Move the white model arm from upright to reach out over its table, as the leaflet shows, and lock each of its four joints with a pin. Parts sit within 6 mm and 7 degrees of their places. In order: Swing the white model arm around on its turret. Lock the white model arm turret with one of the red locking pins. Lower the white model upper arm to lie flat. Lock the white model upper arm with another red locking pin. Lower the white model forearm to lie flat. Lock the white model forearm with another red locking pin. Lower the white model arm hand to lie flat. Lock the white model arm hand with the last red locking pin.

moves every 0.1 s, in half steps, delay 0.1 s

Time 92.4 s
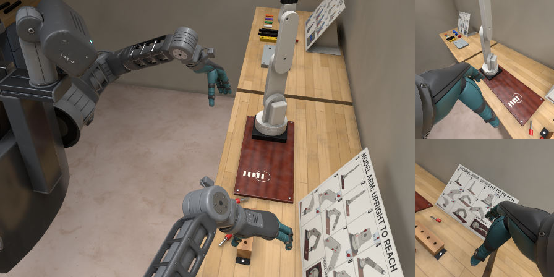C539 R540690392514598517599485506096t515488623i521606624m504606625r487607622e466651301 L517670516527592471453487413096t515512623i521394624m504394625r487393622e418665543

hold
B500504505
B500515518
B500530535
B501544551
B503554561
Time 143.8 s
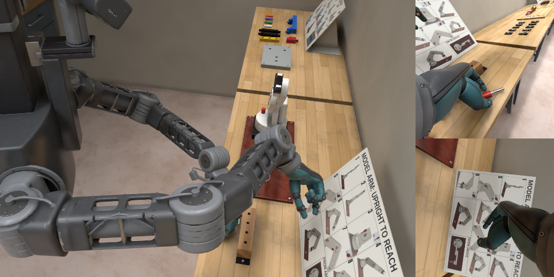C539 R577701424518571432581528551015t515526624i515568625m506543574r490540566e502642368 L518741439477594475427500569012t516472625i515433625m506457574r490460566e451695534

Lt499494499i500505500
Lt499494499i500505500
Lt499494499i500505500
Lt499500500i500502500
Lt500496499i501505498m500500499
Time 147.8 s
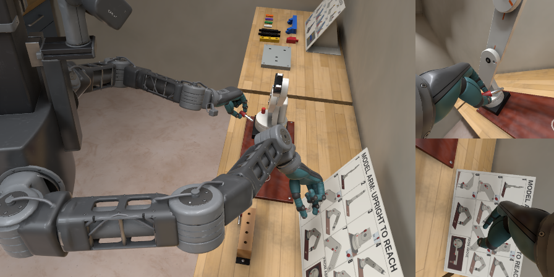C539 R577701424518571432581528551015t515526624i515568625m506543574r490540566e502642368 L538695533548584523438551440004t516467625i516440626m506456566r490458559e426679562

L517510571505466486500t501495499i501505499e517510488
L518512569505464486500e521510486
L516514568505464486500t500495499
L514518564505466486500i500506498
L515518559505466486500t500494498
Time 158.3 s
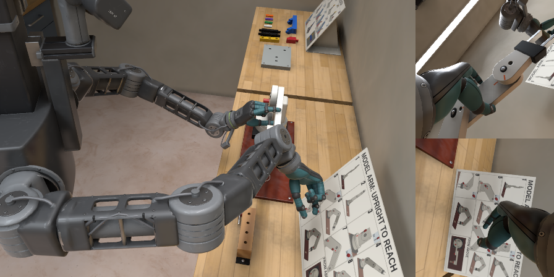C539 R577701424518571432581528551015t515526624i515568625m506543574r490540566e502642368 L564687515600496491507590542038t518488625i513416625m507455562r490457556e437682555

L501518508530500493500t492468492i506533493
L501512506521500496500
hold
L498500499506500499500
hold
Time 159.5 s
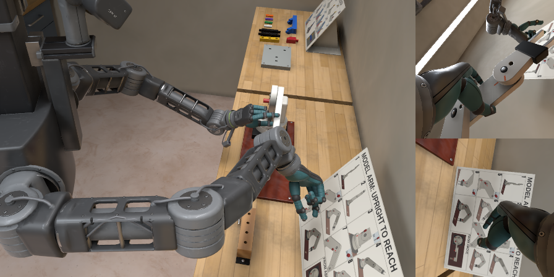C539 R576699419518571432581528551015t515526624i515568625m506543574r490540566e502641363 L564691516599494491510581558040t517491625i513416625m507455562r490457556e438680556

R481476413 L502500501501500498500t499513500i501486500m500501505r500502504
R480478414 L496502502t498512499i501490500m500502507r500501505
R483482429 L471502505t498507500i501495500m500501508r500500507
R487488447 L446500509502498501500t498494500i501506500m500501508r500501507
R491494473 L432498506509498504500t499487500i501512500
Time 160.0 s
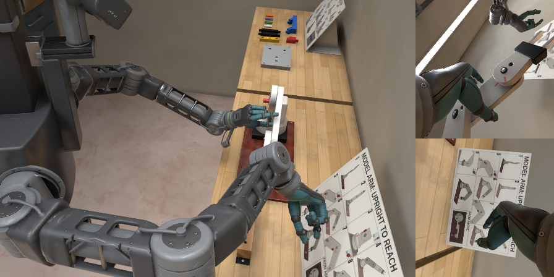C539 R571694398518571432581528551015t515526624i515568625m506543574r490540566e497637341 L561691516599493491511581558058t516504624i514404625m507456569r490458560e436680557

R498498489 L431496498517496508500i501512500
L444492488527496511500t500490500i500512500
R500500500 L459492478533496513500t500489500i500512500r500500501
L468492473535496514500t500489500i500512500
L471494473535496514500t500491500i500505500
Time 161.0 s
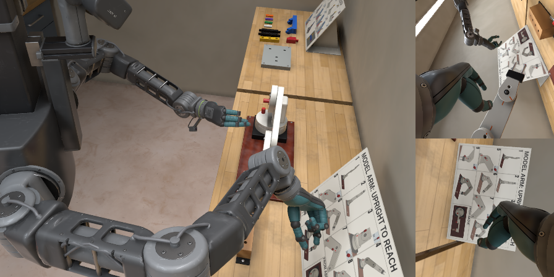C539 R570693394518571432581528551015t515526624i515568625m506543574r490540566e496636338 L538689508599515500494540591017t515477624i515433625m507457574r490460566e412665570

L475502476537506508500t500499500i500498500m499500500r500499500
L475504476537508508500t499505501i499493501r500500501
L478504476537508508500
L480504477534508505500m500500501
L482504481531508506500
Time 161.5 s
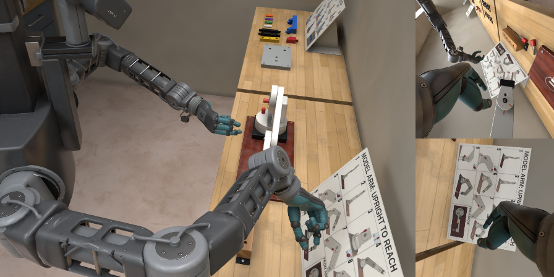C539 R570693394518571432581528551015t515526624i515568625m506543574r490540566e496636338 L531690502598521501497506600015t515474624i515432625m506457574r490460566e409660571

L483506482531508506500
L483506479534510505500
L481510478535514507500
L483508479536514505500
L485508481535514504500
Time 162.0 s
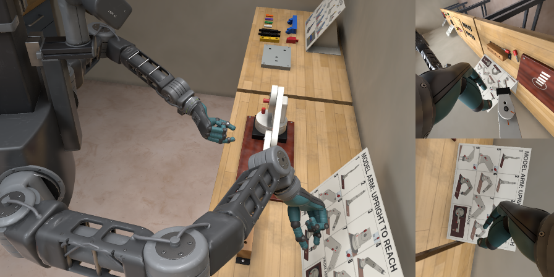C539 R570693394518571432581528551015t515526624i515568625m506543574r490540566e496636338 L526692497597526500506476597017t515476624i515431625m506457574r490460566e412651571

L485508481535514504500
Re500500500 L486510482534516505500e524482495
L488510483534516505500
L489510484535516504500
L489512484535516504500
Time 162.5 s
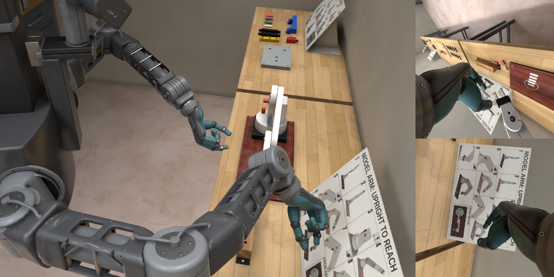C539 R570693394518571432581528551015t515526624i515568625m506543574r490540566e496636338 L522695491595530496520446582017t515476624i515431625m506457574r490460566e417647570

L491512486534518505500
L491510486534518505500
L493510487534518505500
L494512485532518504500
L495512486532520504500e538478484
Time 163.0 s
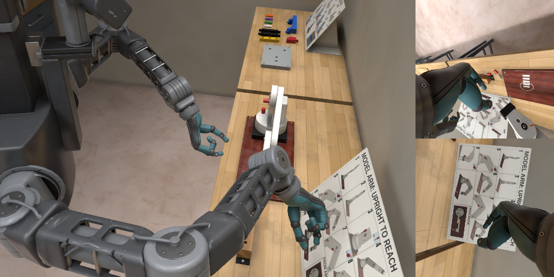C539 R570693394518571432581528551015t515526624i515568625m506543574r490540566e496636338 L520698487593536491535425557017t515476624i515431625m506457574r490460566e426644568

L497514488534520505500
L497514488534520505500
L497514488532520504500
L498514489531520506500
L500514490532520507500
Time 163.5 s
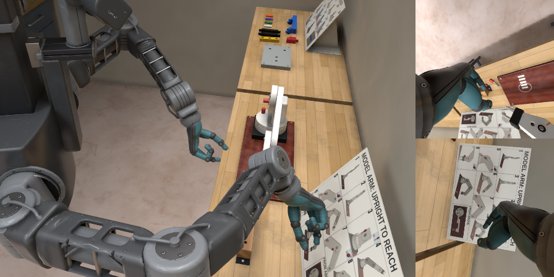C539 R570693394518571432581528551015t515526624i515568625m506543574r490540566e495636338 L518702484589543486546414524017t515476624i515431625m506457574r490460566e436639563

L503514490532520507500
L503514490532520507500
L501514488532520507500e545476464
L504514488531520509500e545476461
L507516488531520509500e544480458
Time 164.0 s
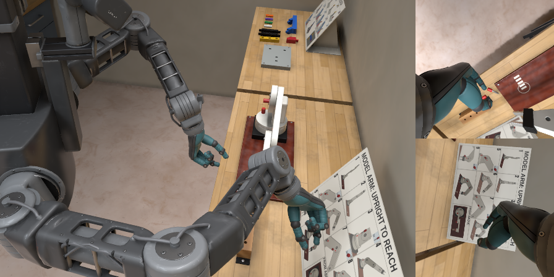C539 R570693394518571432581528551015t515526624i515568625m506543574r490540566e495636338 L519706481583553484552416489017t515476624i515431625m506457574r490460566e448635555

L507516490531520509500
L507514490531520509500
L510516490531520509500
L511518488530520510500
L511518488532520511500
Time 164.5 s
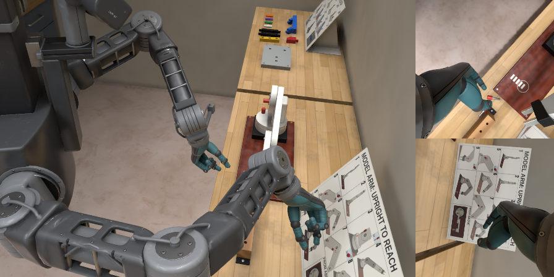C539 R570693394518571432581528551015t515526624i515568625m506543574r490540566e495636338 L520711478575564486553428455017t515476624i515431625m506457574r490460566e459631543

L513516490532518511500
L513516490532518511500
L514518491532518511500
L516518489532518511500
L517518488530518513500
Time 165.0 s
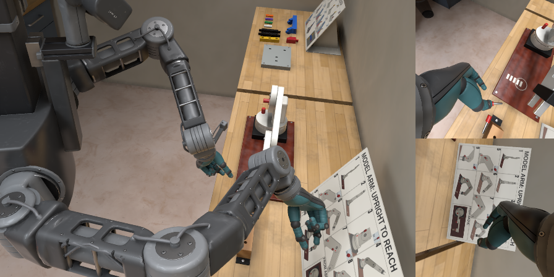C539 R570693394518571432581528551015t515526624i515568625m506543574r490540566e495636338 L524716475566575494549451428017t515476624i515431625m506457574r490460566e469630529

L520518487532516514500
L514514491524512511500
L506506495512506504500
R500500500 Le504506495
hold
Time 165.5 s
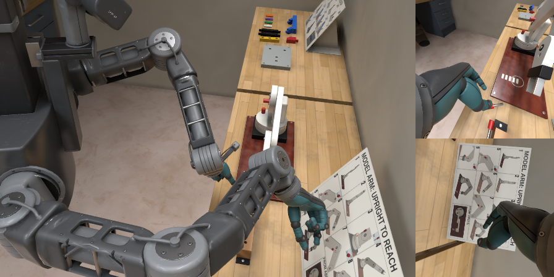C539 R570693394518571432581528551015t515526624i515568625m506543574r490540566e495636338 L527720473558582504543474414017t515476624i515431625m506457574r490460566e475632516

L500500500500500500500
hold
L505506496508504503500e506518492
L514512491520508510500e514536475
L521526489527512513500
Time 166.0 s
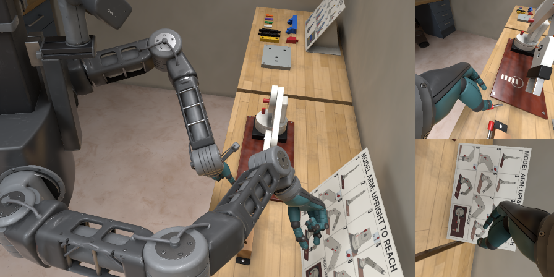C539 R570693394518571432581528551015t515526624i515568625m506543574r490540566e495636338 L527721473557582506543476413017t515476624i515431625m506457574r490460566e476634515

L523540487530514513500
L516548489524512511500
L506552495
L502542501
L499524502501500498500e501522498
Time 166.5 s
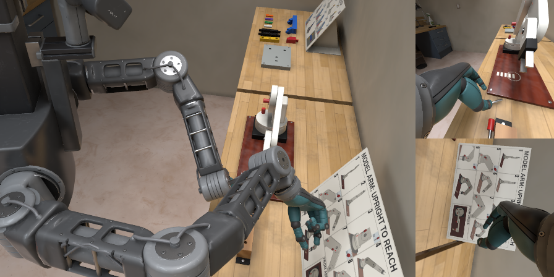C539 R570693394518571432581528551015t515526624i515568625m506543574r490540566e495636338 L532731471549585518536500407017t515476624i515431625m506457574r490460566e480644502

Le500514503
L501502498500500500500
hold
L500500500
hold
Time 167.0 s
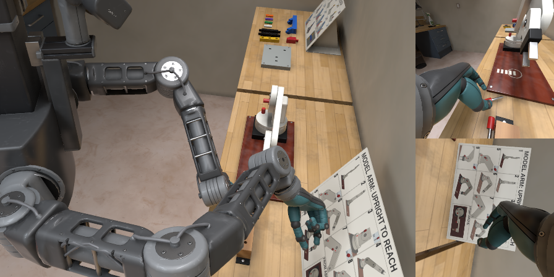C539 R570693394518571432581528551015t515526624i515568625m506543574r490540566e496636338 L532734471550585519536500407017t515476624i515431625m506457574r490460566e480647502

L501506498
L506520495
L508532493
L504534495e500534493
L500526500e498534506
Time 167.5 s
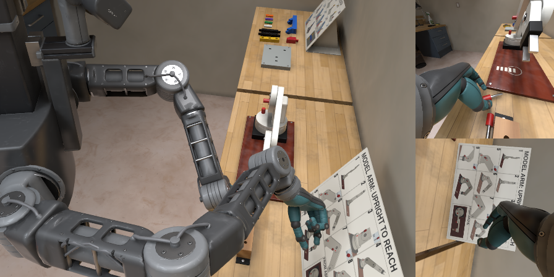C539 R570693394518571432581528551015t515526624i515568625m506543574r490540566e496636338 L533738470550585519536500407017t515476624i515431625m506457574r490460566e481650500

L499514502e497524510
Le499514504
hold
hold
hold
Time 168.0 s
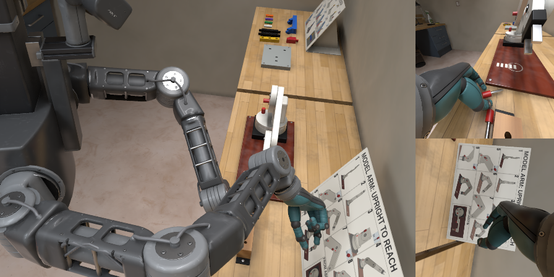C539 R570693394518571432581528551015t515526624i515568625m506543574r490540566e495636338 L533741470550585519535500406017t516475624i515431625m506457574r490460566e480655501

hold
L499504504t500496500i500504500
L498504506
Li500504500
Lt499496500i500504500
Lt499496500i500504500
Lt499496500i500505500
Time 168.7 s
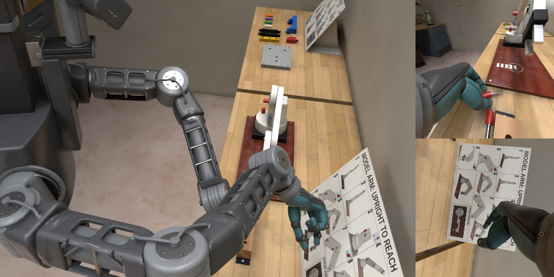C539 R570693394518571432581528551015t515526624i515568625m506543574r490540566e495636338 L533741471550585519536500407012t516472624i516435625m506457574r490460566e480655502

Lt498495500i500505500
Lt498495500i500505500
Lt498495500i500506500
Li500501500
L497504500t499495498i501505498
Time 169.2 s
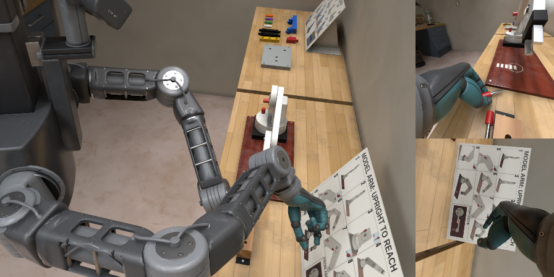C539 R570693394518571432581528551015t515526624i515568625m506543574r490540566e495636338 L533741471550584519536500407005t517468625i516440626m506457574r490460566e480655502

Lt499490497i501509497m500500497r500500498
Lt500487496i502512496r500500497
Lm500500497
L497498500t499487496i502512496m500500497r500500497
L497480500m500500497r500500497
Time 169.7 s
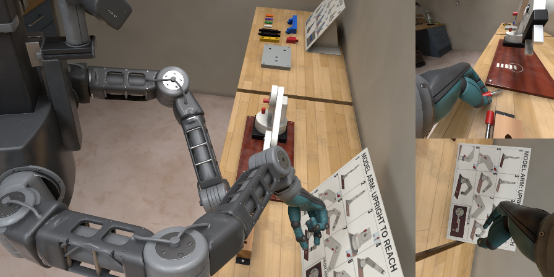C539 R570693394518571432581528551015t515526624i515568625m506543574r490540566e495636338 L533741471550585519536500407004t517467625i516442626m506456571r490460563e480655502

L500456500t500489497i502510497m500500497
L503438502500498500500t501492498i501507498m500500497r500500497
L502430504t501494498i501506498m500500497r500499498
L501418506494500501500
L500406513490502500500
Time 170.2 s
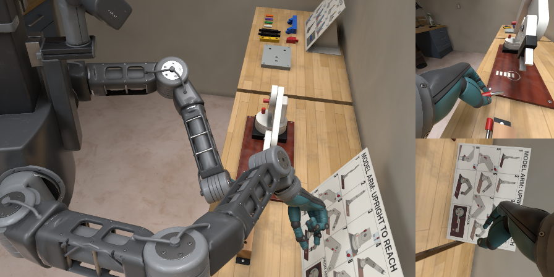C539 R570693394518571432581528551015t515526624i515568625m506543574r490540566e495636338 L532729471550585519536500407004t516467625i516441626m506456567r490459559e480648505

L503398520488504499500r500499500
L504396521486504499500t501492498
L503396522484502498500t501493498m500500501
L503394522484502498500
L502394524483504499500
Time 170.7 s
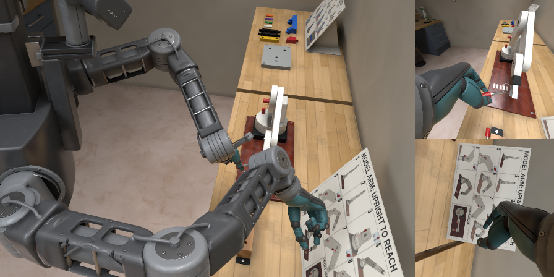C539 R570693394518571432581528551015t515526624i515568625m506543574r490540566e495636338 L533702475551586507533488406004t516468624i516441626m506456566r490458559e474632519

L503396525483504499500
L503396525483504499500
L503396525481504498500
L504396528481504498500
L503396530480504497500
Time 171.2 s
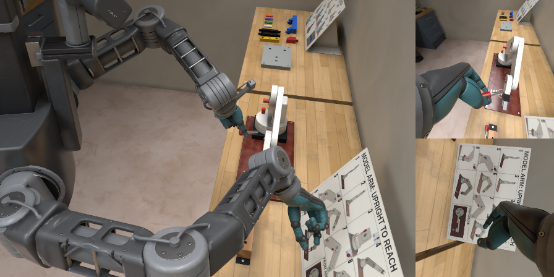C539 R570693394518571432581528551015t515526624i515568625m506543574r490540566e495636338 L533674481552585491529472409004t516468624i516441626m506456567r490458559e463621533

L504398531477504497500
L505398534476506499500e460478532
L505398536474506498500t502493499r500500501
L504400541472506497500
L506408545470506497500
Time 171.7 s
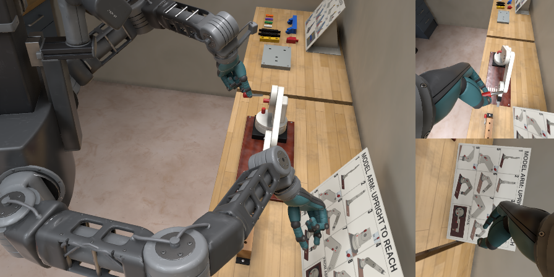C539 R570693394518571432581528551015t515526624i515568625m506543574r490540566e495636338 L534646489553580471524452415004t516468624i516441626m506456567r490458559e453615542

L506414548465508496500
L505426549464508495500t501492498r500500499
L507442550465508496500t501491497i501508498m500500499
L507462550464508498500t501490497i501509497m500499498r500500498
L505480549462508496500t501489497i501511497m500500497r500499498
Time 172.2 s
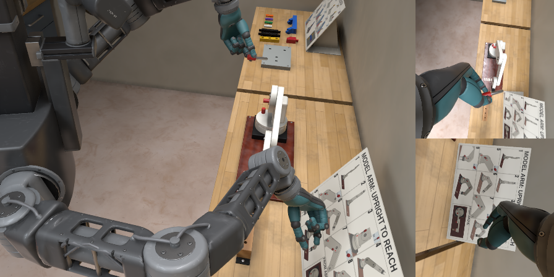C539 R570693394518571432581528551015t515526624i515568625m506543574r490540566e495636338 L535624501552564444517428433004t517467625i516441626m506456567r490458559e445616550

L505500549464508495500t501488497i502512496m500499497r500499498
L505516549465508496500t500492498i501508498
L505536549464508498500t501494498i501506498m500499500
L506554548462508496500t500494498m500501502r500501501
L506572548464508495500r500501502e466556535
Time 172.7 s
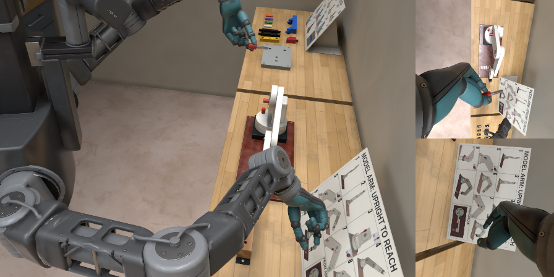C539 R570693394518571432581528551015t515526624i515568625m506543574r490540566e495636338 L537624513548540422510409460004t517467625i516441626m506455563r490457557e440627558

L505586546465508496500m500501502e464556530
L504596544467506497500t500493498e468556526
L504604541468506499500m500500501r500500501
L505606536472506497500
L505608534475506496500
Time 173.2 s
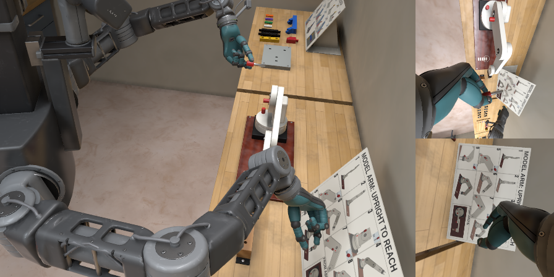C539 R570693394518571432581528551015t515526624i515568625m506543574r490540566e495636338 L538646525544512411506401490004t517467625i516441626m506456566r490458559e431642566

L503608530477506497500
L502608527477504497500
L503606525480504497500
L506598522482504497500
L520566510487502497500
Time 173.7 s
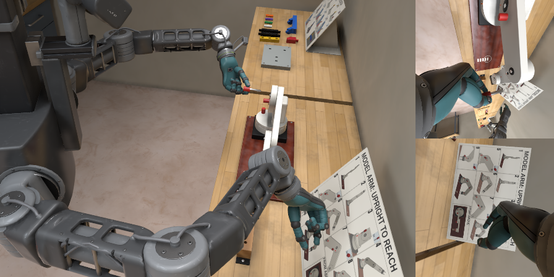C539 R570693394518571432581528551015t515526624i515568625m506543574r490540566e496636338 L539674533539491408503401511004t517467625i516441626m506456566r490458559e430655566

L532532501
L527508498
L513502500
hold
hold
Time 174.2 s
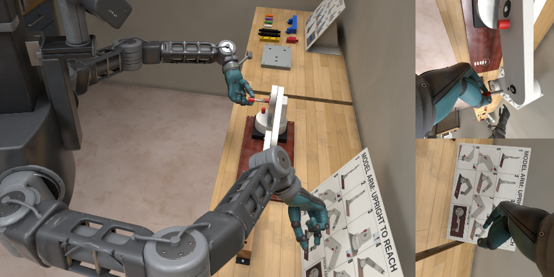C539 R570693394518571432581528551015t515526624i515568625m506543574r490540566e496636338 L544683534538485409502402517004t517467625i516441626m506456566r490458559e437660562

hold
L510500500500502497500
L517500501498502496500
L516500499498502496500
L509500502
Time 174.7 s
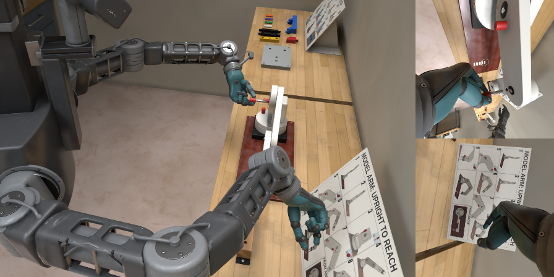C539 R570693394518571432581528551015t515526624i515568625m506543574r490540566e496636338 L546683534537484408501402518004t517467625i516441626m506456566r490458559e439661561

hold
hold
hold
L510500497
L520500497
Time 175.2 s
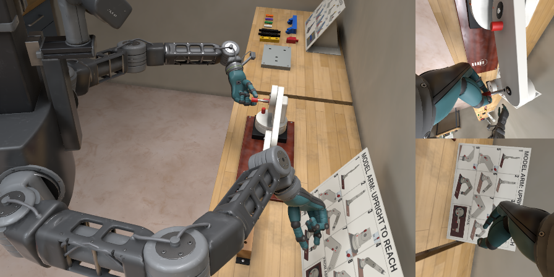C539 R570693394518571432581528551015t515526624i515568625m506543574r490540566e496636338 L547683535536483408500402518004t517467625i516441626m506456566r490458559e441661560

L524498495
L524500495502500501500
L524500495
L524500495
L521500496
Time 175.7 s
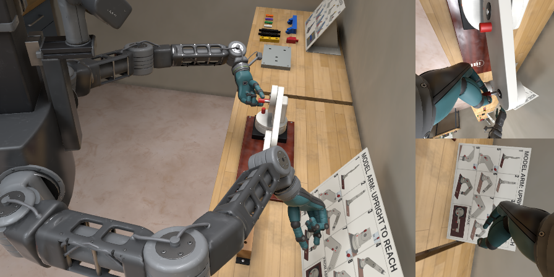C539 R570693394518571432581528551015t515526624i515568625m506543574r490540566e496636338 L554683533536484408500402517004t517467625i516441626m506456566r490458559e448661556

L518500496499502502500
L512500497
L507500498
hold
L502500501
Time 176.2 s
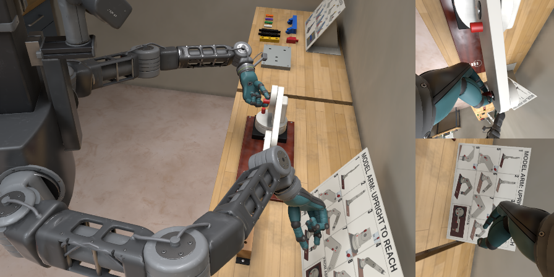C539 R570693394518571432581528551015t515526624i515568625m506543574r490540566e496636338 L557683533536484408501402518004t517467625i516441626m506456566r490458559e454660551

hold
hold
L500500500503500500500t500496499i501505499
L500500500506500499500t500499500i500502500
Lt500501500i500499500
